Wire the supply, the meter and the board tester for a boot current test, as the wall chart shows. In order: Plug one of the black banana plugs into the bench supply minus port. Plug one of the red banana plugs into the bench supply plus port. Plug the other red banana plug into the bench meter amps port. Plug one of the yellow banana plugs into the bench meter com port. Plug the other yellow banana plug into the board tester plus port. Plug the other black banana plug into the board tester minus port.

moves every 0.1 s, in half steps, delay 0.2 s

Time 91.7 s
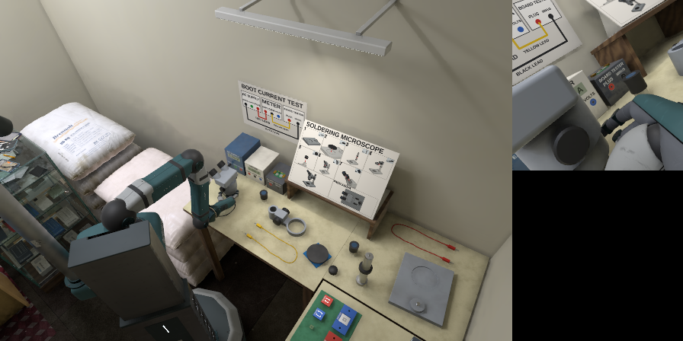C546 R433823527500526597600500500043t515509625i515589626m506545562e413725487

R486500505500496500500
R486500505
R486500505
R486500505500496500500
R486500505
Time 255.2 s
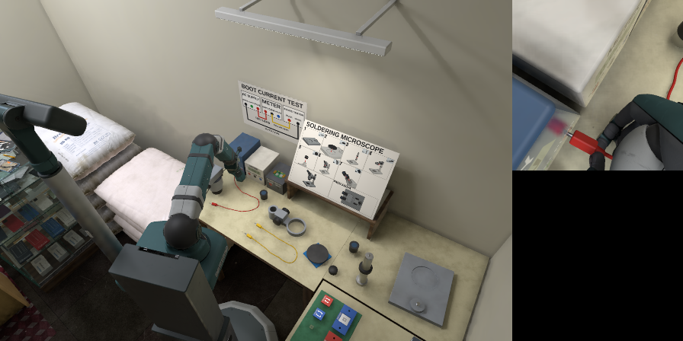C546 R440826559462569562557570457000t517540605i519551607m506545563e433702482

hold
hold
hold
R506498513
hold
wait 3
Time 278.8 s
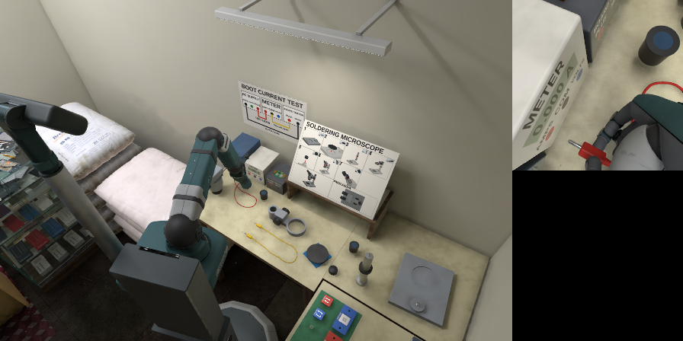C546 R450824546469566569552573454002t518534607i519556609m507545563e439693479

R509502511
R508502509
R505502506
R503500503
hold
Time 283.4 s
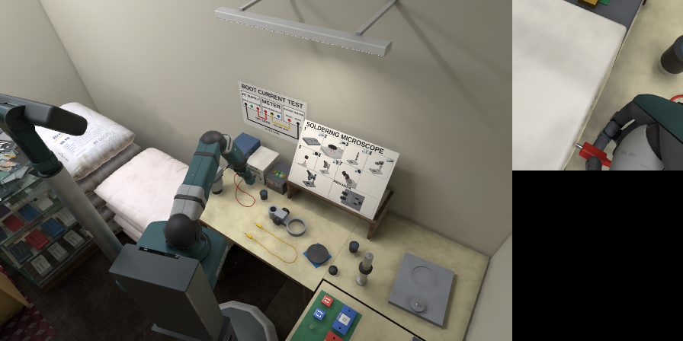C546 R454825553468567567552571453002t517534607i519556609m507546562e441698480

R508496515
hold
R505496514
R506498516
hold
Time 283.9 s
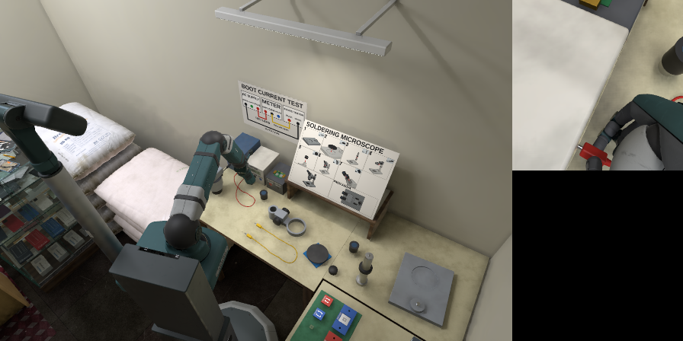C546 R454825554468567567552571453002t517534607i519556609m507546562e441698480

hold
hold
hold
R506496513
hold
R509494513
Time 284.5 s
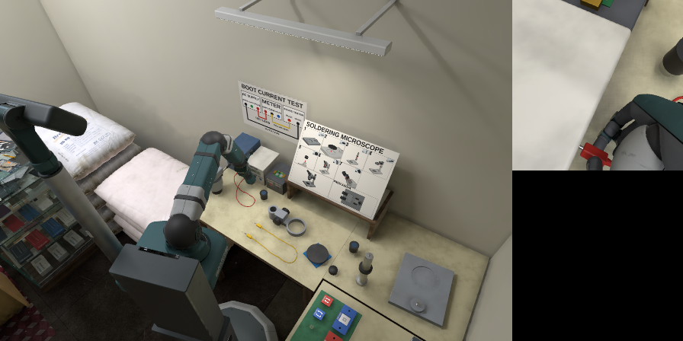C546 R455825554468567567552571453001t517534606i519556609m507546562e441699480

hold
R506494510
R508494512
hold
R509494513
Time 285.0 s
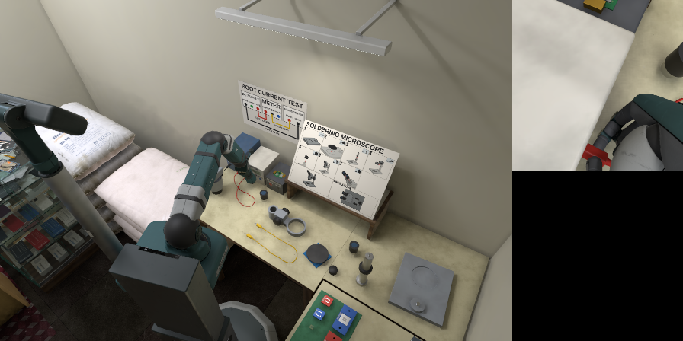C546 R455824555468567567552571453001t517534607i519556609m507546562e441699480

hold
R508494515
hold
R508494515t504520488i505480485
hold
hold
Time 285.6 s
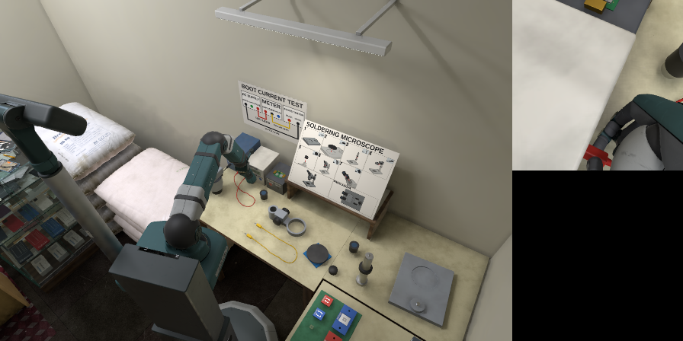C546 R456824555468567567552571453001t516534606i518556609m507546562e442699480

hold
R501498504
R502496506
R501496504
R500498503
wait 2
Rt502511494i502489493
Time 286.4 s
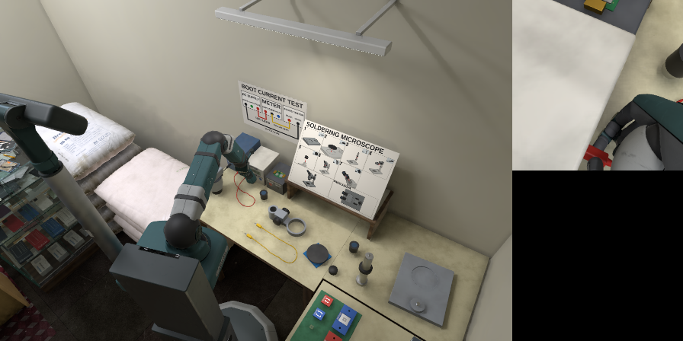C546 R456824555469567567552571453001t516534607i518556609m507546562e442698480

Rt499500500i500499500
R500498503t500498500i500502500
Rt500495501i500504500
Rt500490500i499511499m500499503
Rt501493500i499511498m500498507
Rt502498499i499507498m500498507
Ri500501499m500499507
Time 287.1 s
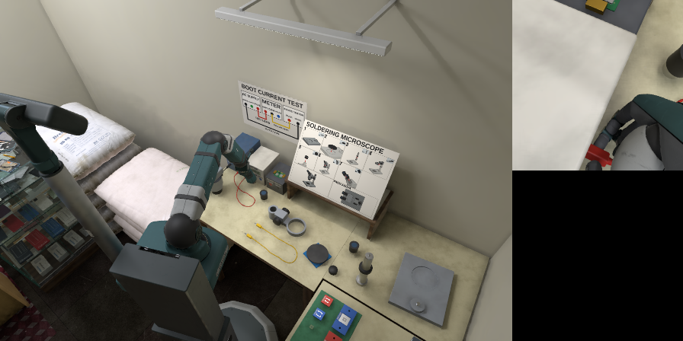C546 R456824555469567567552572454009t515529607i518562609m507545563e441698480

Rt501502500i500498500m500500505
hold
Rm500500502
hold
hold
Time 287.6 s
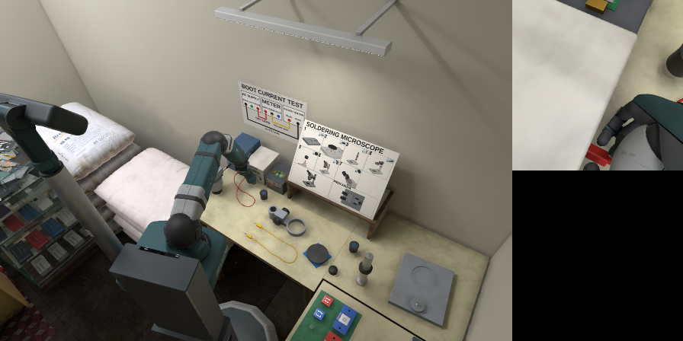C546 R456824555469567567552571454013t517527607i517567608m507543573e441698480

R503494495t500500499i500498499
R504490489t500501500i500499500
R505484482500500500500
R506480476
R505472466499496498500
R504468459500492497500
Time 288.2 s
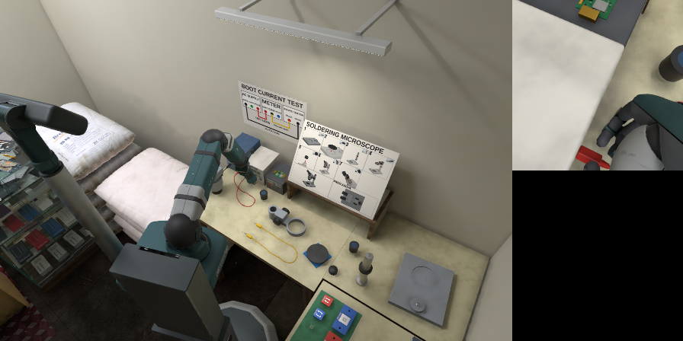C546 R457822552469567567552571453011t517528607i517566608m507543574e442696479

R504464456502490496500
R503464458503488495500
R501466459503484495500t500499500
R499468459503482492500
R497468457505478490500
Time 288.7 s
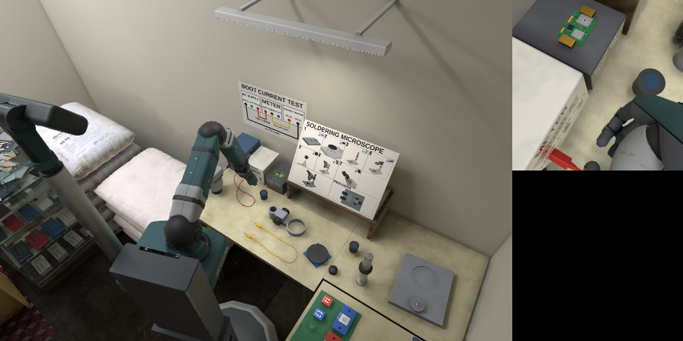C546 R457814543466567566558570458011t517528607i517566608m507543574e443683475

R497470454506478489500
R499476453505476488500
R502482451504474486500
R505490451505474485500
R508498448505474485500
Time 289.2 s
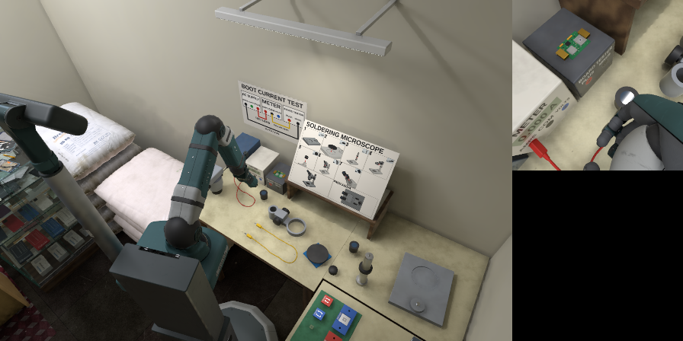C546 R457806530460568561572565476012t517527607i517566608m507543574e444672469

R511502448504474483500
R509502450503474482500
R510502451503474482500
R510504454504476480500
R512504455504476480500
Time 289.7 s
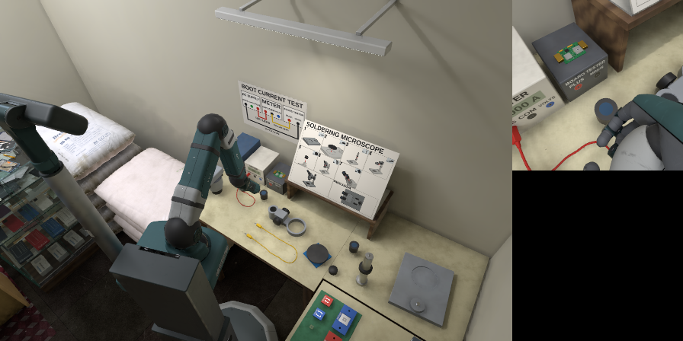C546 R459805516457572554585553497012t517527607i517566608m507543574e447668465

R513504457501476480500
R511504458500476479500
R511504458500476479500
R511504458497476479500
R513504460497476479500
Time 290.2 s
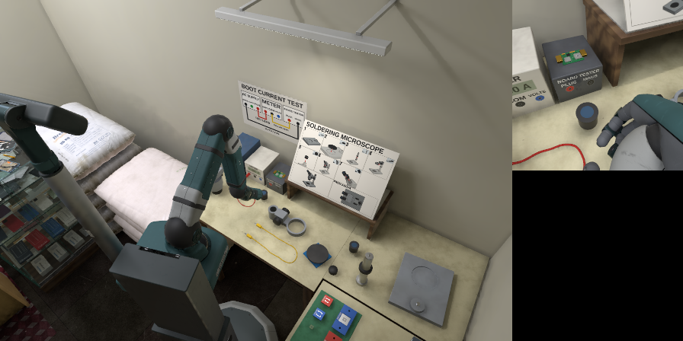C546 R462806505459578547591538516012t517527607i517566608m507543574e452668463

R512506463496478480500
R512508463496478480500
R511510464493476480500
R511514464493476480500
R512518465493478480500
